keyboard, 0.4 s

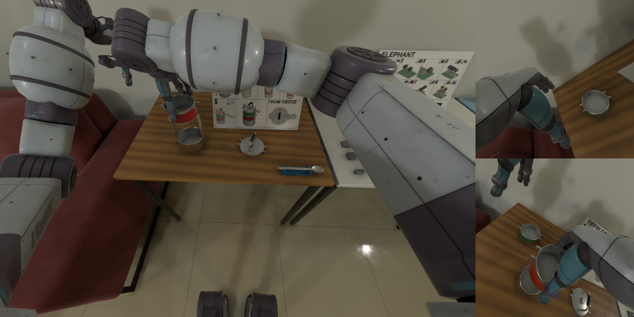R -209 350 493, 2 100 -3, 13 2 99, 109, tips 21 -10 153, 30 120 155, 6 118 155. L -416 318 668, 0 100 0, -5 0 -100, 119, tips 21 14 152, 30 -130 154, 6 -130 154. Base. Head 3 54. Camera 561, 0 81 59, 100 0 0

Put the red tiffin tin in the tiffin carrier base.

R> f20 x15
